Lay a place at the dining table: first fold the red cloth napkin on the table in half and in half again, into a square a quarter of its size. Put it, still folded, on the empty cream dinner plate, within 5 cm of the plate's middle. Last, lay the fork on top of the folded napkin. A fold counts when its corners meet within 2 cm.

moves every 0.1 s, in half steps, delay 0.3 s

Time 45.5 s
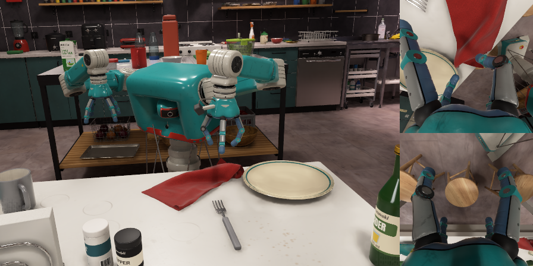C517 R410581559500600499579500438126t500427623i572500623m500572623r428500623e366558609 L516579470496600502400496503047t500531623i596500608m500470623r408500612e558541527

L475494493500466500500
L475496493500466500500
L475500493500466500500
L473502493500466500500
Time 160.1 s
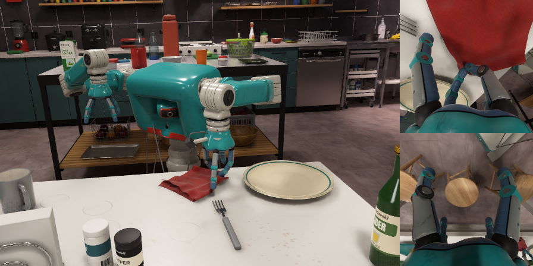C517 R410581559500600499579499438126t500427623i572500623m500572623r428500623e366558609 L513599463500600500402500522000t500506624i575500622m500495622r418500619e555553521

L558486510499484502500
L563490507499488502500
L563492503500490500500
L564496499500492500500
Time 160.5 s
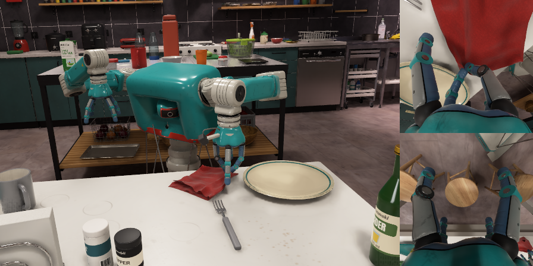C517 R410581559500600499579499438126t500427623i572500623m500572623r428500623e366558609 L523596465500600500400500509000t500506624i575500622m500495622r418500619e563549527

L563500496500494500500
L563502495
L564504493500502500500
L564504493
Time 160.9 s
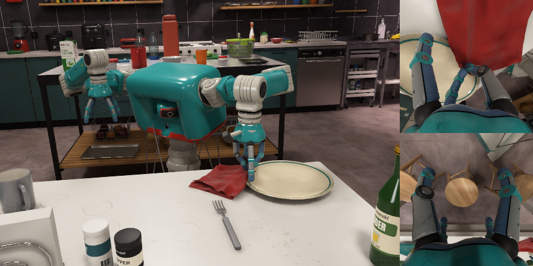C517 R410581559500600499579499438126t500427623i572500623m500572623r428500623e366558609 L536596465500600500400500502000t500506624i575500622m500495622r417500619e566547531

L562504492500502500500
L561504489498504499500
L562504492
L563502495500502500500
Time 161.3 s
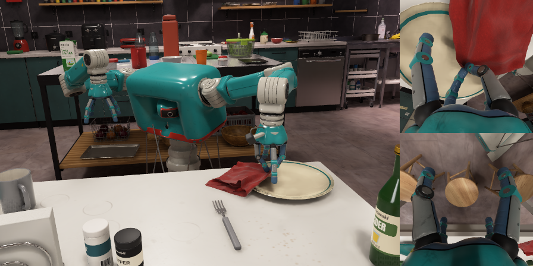C517 R410581559500600499579499438126t500427623i572500623m500572623r428500623e366558609 L550597464500600500400500502000t500506624i575500622m500495622r417500619e569546533

L563500495
L561500496
L554498496
L547498497498502499500
